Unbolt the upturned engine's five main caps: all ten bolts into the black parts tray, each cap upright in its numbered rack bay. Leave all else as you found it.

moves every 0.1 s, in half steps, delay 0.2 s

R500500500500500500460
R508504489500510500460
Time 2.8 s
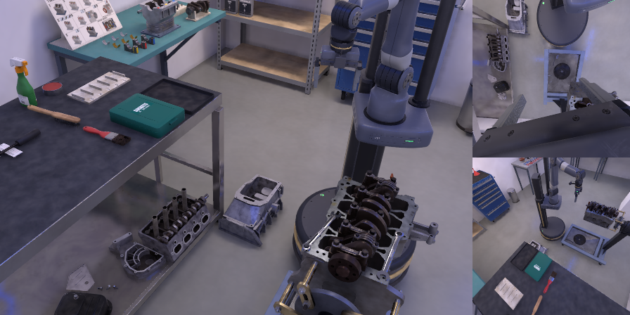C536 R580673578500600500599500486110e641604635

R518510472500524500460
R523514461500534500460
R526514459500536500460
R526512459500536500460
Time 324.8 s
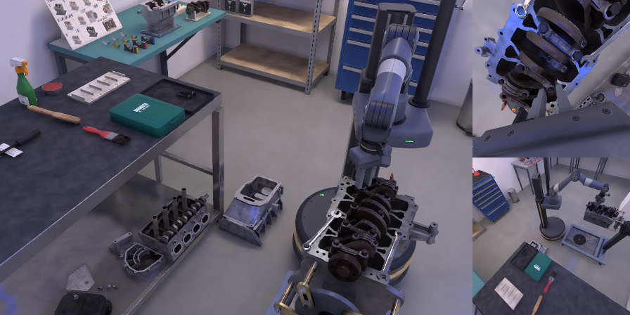C536 R593712504500600500409500458019e625635581

hold
hold
hold
R500498502500456500500
R500498502500410500500
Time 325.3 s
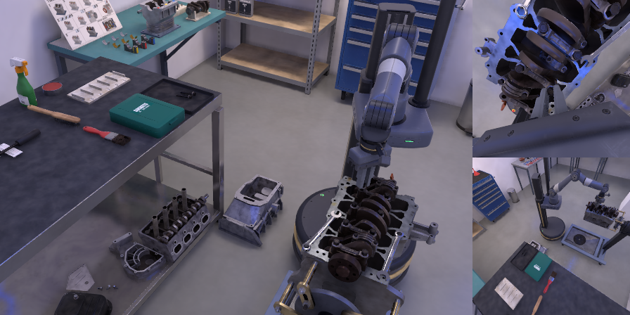C536 R593712504500600499409500458013e624634581

R500498502500392500500
R500498502500392500500
R500498502500394500500
R502498502500392500500
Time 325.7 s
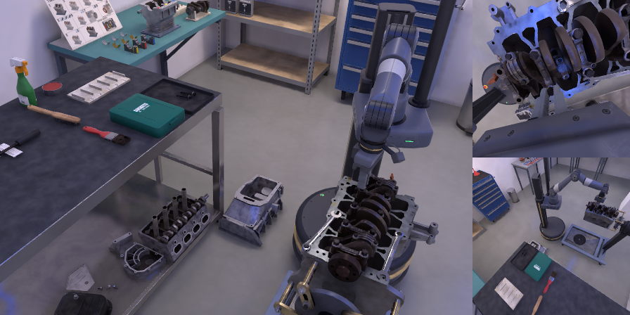C536 R593712504500600500460500408013e624635581

R501498504500394502500
R501498504500394502500
R501498504502392500500
R501498504502392500500
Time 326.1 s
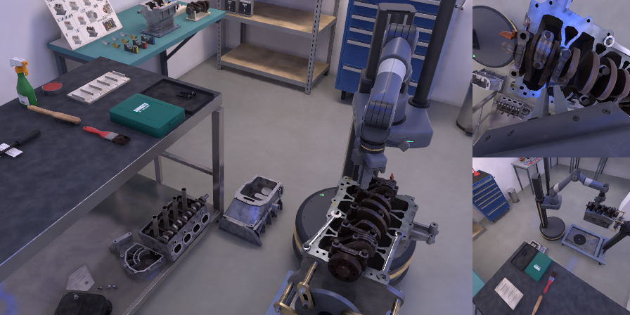C536 R593712504500600499538499408013e624634581

R501498504500392500500
R499498506500392500500
R499498506502390500500
R499498506502394502500
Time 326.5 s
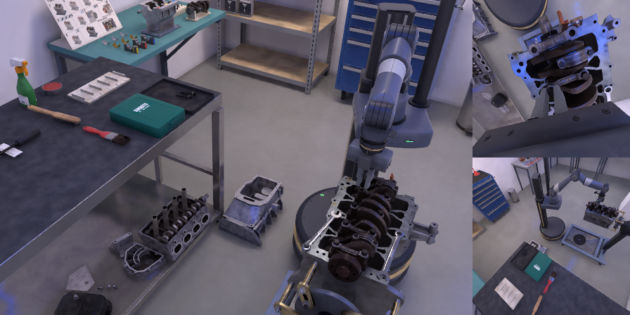C536 R593712503500600499596500474013e624635581

R499498506500394502500
R499498504502394500500
R499498506502392500500
R497498506500392502500
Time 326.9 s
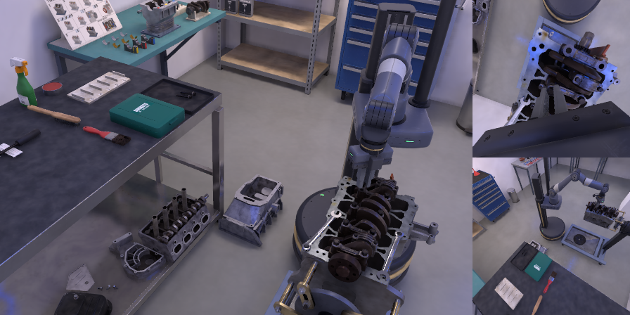C536 R594712503500600500591500542013e624635581

R497498506500390502500
R497498504500392502500
R497498504500392502500
R497498504500392502500
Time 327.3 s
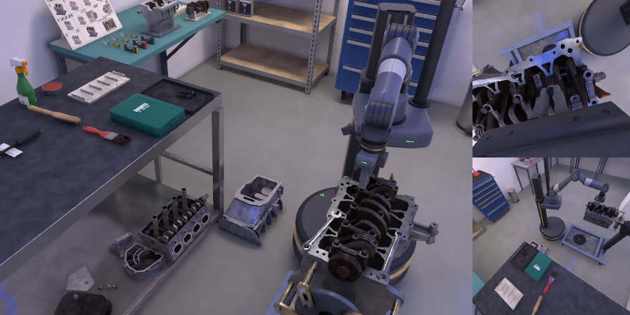C536 R594712504500600499532500595013e624635581

R497498504500394502500
R497498504500394502500
R497498504500392502500
R498498502500400502500
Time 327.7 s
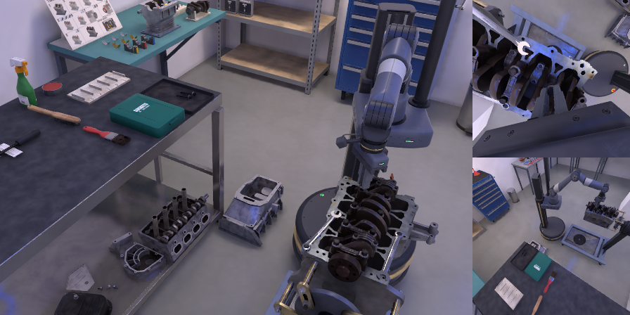C536 R594712504500600500454500589013e624635581

R498498502500438502500
hold
hold
hold
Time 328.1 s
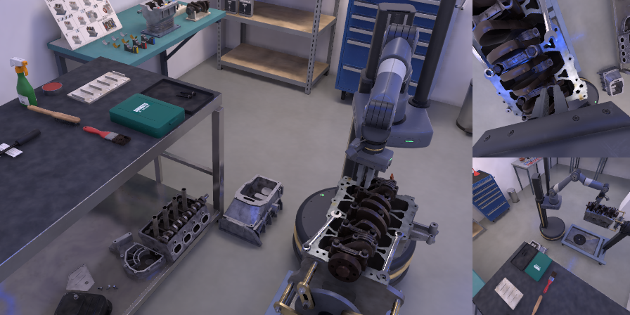C536 R593712504500600500418500558013e624635580

R498498502500500500514
R498498502500500500509
hold
hold
R502498502500524502500
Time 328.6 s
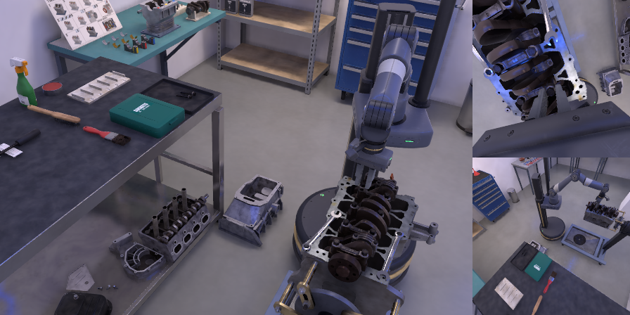C536 R593712504500600500418500558022e624635580

R500498502500566500500
R500498502498598500500
R500500502498606500500
R502498502500608500500
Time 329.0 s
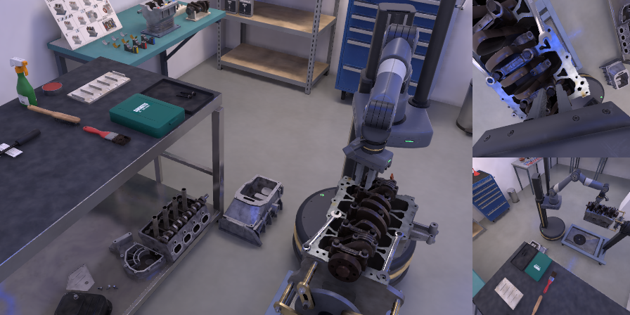C536 R593712504500600500449500586022e624635580

R502498502500608500500
R500498502500608500500
R499498504500610500500
R499498504500608500500
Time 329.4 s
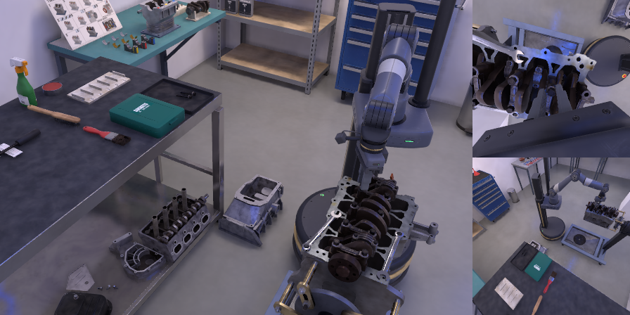C536 R593712504500600500526500596022e625635581

R500498502500608500500
R500498502500608500500
R502498502500606500500
R502498502498608500500
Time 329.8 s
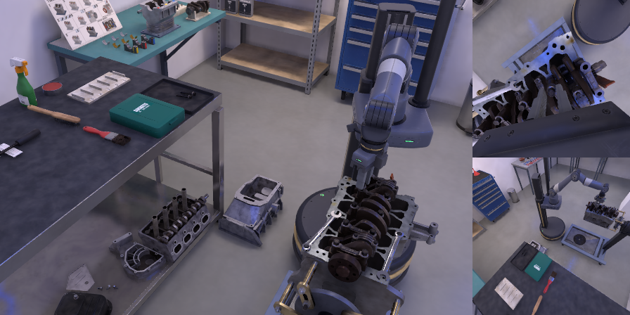C536 R593712504499600500583500556022e624635580

R500498502498608500500
R499498504500608498500
R500498502500608498500
R500498502500606500500
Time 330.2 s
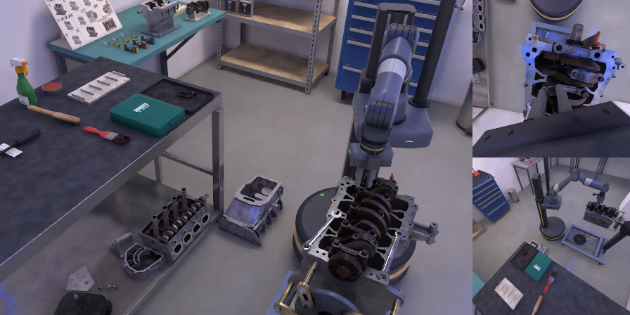C536 R593712504500600500598500479022e624635580

R500498502500608500500
R500498502498608500500
R500500502498606500500
R500500502500608500500
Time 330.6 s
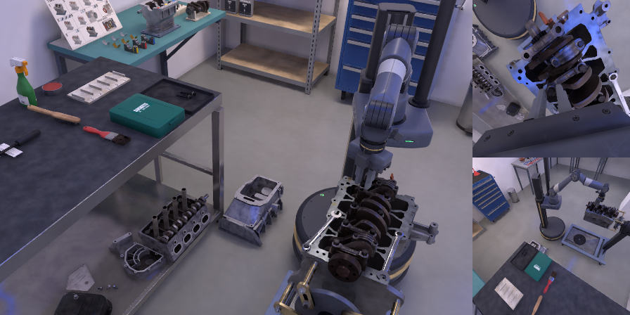C536 R593712504500600500544500410022e624635580

R502498502500610500500
R502498502500608500500
R500498502500608500500
R500498502500608500500
